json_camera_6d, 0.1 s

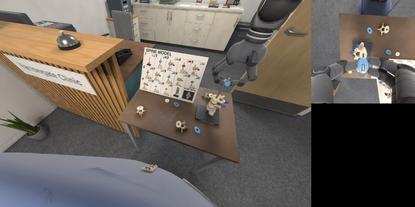R 320 -92 471, 1 64 77, -94 -27 23, 24, tips 0 -25 159, 15 21 160, -15 22 160. Base. Camera 575, 0 -63 -78
{"arm": {"position": [0.320, -0.092, 0.471], "rotation": [-0.350, 0.725, -0.593, -0.937, -0.266, 0.228], "gripper": 0.024, "thumb": [0.000, -0.025, 0.159], "index": [0.015, 0.021, 0.160], "middle": [-0.015, 0.022, 0.160]}, "base": [0.000, 0.000, 0.000]}

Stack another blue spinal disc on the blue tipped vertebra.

{"arm": {"position": [0.320, -0.089, 0.476], "rotation": [-0.350, 0.725, -0.593, -0.937, -0.267, 0.227], "gripper": 0.010, "thumb": [0.000, -0.022, 0.157], "index": [0.015, 0.018, 0.159], "middle": [-0.015, 0.020, 0.160]}, "base": [0.000, 0.000, 0.000]}
